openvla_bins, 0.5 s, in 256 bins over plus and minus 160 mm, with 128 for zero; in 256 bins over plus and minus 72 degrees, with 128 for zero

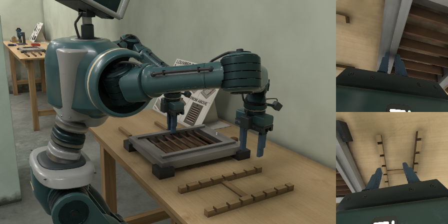R 261 116 1127, -1 96 29, 60 24 -76, 58. L 15 69 1443, -2 96 28, 48 26 -84, 17. Base. Camera 1344, 1 -96 -29

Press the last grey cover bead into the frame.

128 128 128 128 128 128 134 128 129 128 128 128 128 2 128 128 128
